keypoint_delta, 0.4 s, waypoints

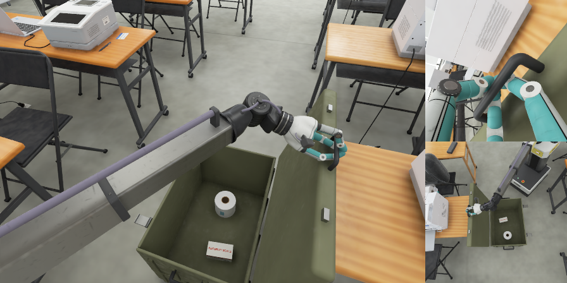R 312 480 393, 89 32 -32, -30 95 11, 0, tips 0 -9 143, 5 0 145, -4 0 145. Camera 1352, -3 74 67, 100 4 0

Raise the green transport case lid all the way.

R510501496512468496487538504t500520486i466483467m535483465
